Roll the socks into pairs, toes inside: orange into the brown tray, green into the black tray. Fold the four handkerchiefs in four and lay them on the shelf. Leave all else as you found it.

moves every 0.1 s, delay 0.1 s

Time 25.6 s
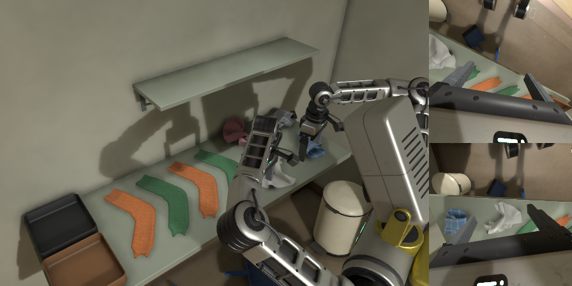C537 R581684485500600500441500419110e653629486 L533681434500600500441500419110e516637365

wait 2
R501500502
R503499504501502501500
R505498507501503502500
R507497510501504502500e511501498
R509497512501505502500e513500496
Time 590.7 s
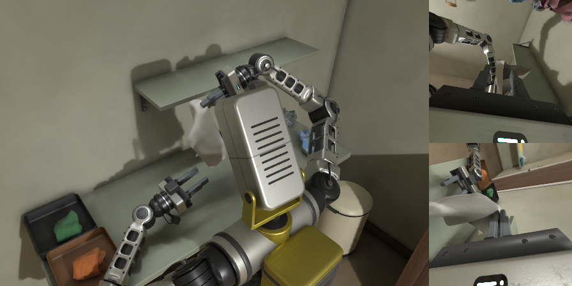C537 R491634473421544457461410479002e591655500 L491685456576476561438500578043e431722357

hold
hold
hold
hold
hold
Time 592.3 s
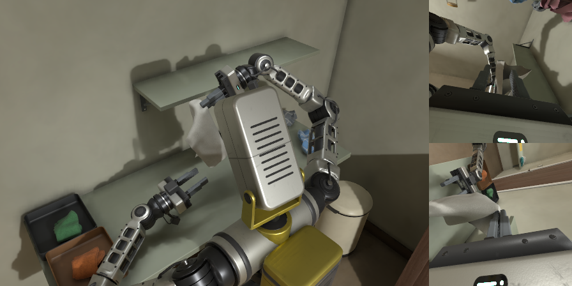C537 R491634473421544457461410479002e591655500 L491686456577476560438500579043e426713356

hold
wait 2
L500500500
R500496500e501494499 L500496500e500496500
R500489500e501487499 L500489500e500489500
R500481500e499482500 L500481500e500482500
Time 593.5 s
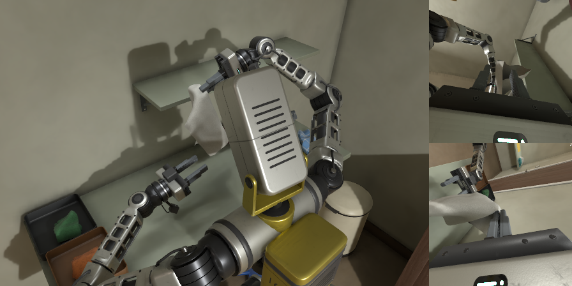C537 R491619473421544457461410479002e591640500 L491670456577476560438500579043e425698356

R500480500e500479500 L501480500e500480500
R500481500e500480500 L500481500e500480499
R501483500e501481500 L500483500e501482499
R500488500e502485500 L500489500e502486498
Le501493499
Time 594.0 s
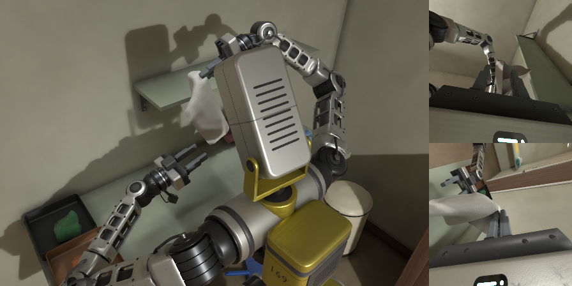C537 R491609473421544458461410479002e591630500 L491660456577476560438500579043e426688356

hold
hold
hold
hold
hold
hold
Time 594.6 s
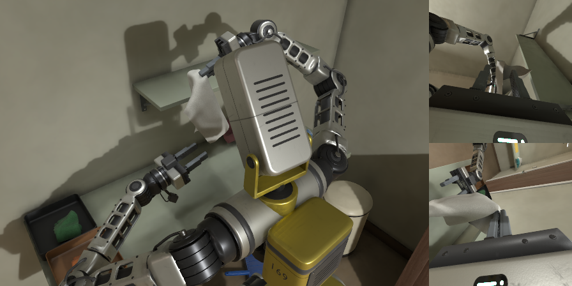C537 R491609473421544457461410479002e591630500 L491661456577476560438500579043e426687356

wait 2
L503499502
L506498505
L509496507499499501500e501501511
L511495509498499502500e501501513
L512495509499500502500e501500515
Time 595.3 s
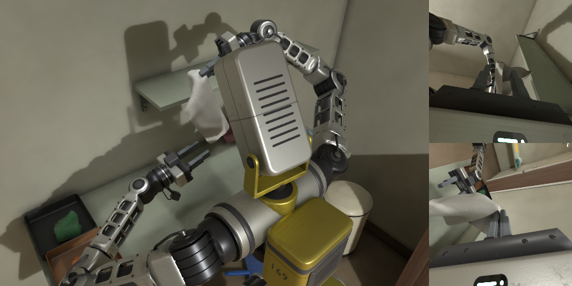C537 R491609473421544457461410479002e591629500 L495659459576478561438500578043e426688361

L512496509499500502500e501498516
L513496509e500497516
L513495509498500501500e500496516
L510496508e500496513
L506498505499500501500e500497508
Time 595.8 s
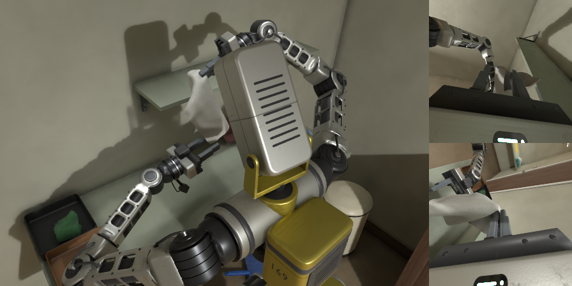C537 R491609473421544457461410479002e591629500 L501657464577481561438500578043e426686369

L503499502e500499504
hold
hold
L500500500500500500485
hold
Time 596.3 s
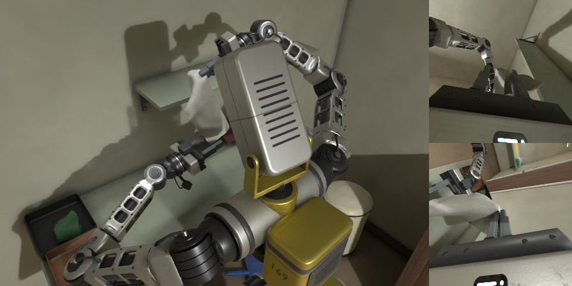C537 R491609473421544457461410479002e591630500 L502656465577482561438500578041e426686370

hold
hold
L500500500500500500486
hold
L500500500500500500486
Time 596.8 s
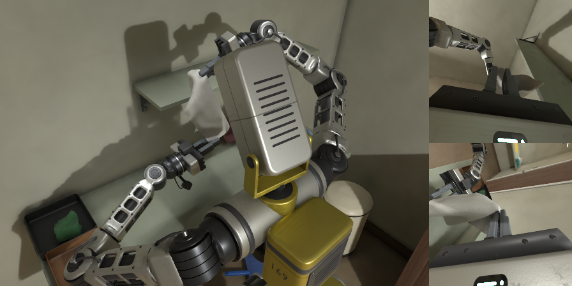C537 R491609473421544457461410479002e591630500 L502657465577482561438500578014e426686370

hold
hold
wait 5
R501502501 L496498498501499503500
R502504502 L491497495501498507500
R503505502501500499500 L486496492501497511500
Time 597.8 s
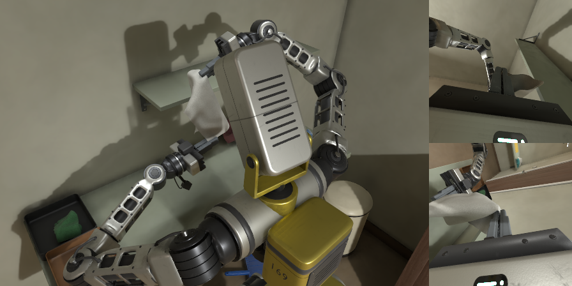C537 R491610473421544457461410479002e592630500 L501656464577484562437498578002e424683368

R504506503501501499500 L483495490501496513500
R504508503 L482495490501496514500
R503508503 L482494491502497515500
R503508503500500499500 L482494491502497515500
R503509503 L482494491501496514500
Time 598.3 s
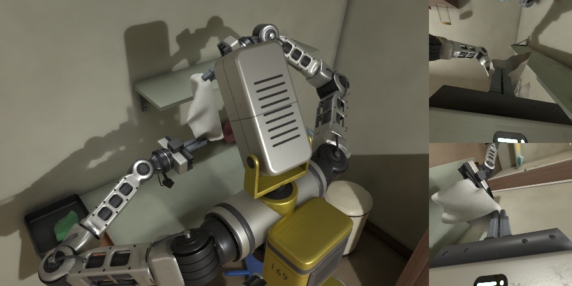C537 R493614475421545459460411479002e595632500 L491653459574503567435479573002e419667358

R503509502500501499500 L484494492501496514500e496473483
R503509502 L485493493502496514500e498473485
R503509503501501500500 L485493494502496515500e499478487
R503509503 L486493495501496515500
R503510502 L487493496501496514500
